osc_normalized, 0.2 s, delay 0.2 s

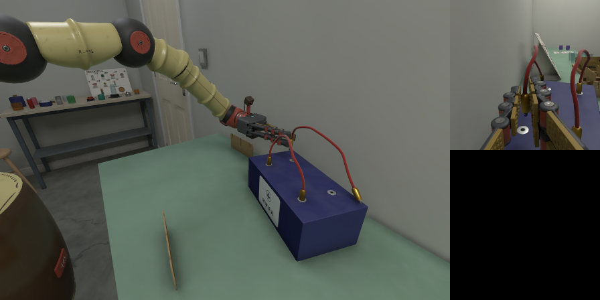R 825 43 186, 29 -96 -4, -96 -29 0, 11. Base. Camera 446 -439 433, 31 85 -43, 93 -36 -4

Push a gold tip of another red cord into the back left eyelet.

[0.015, -0.009, -0.046, -0.001, 0.004, 0.007, 0.91, 0.000, 0.000, 0.000]
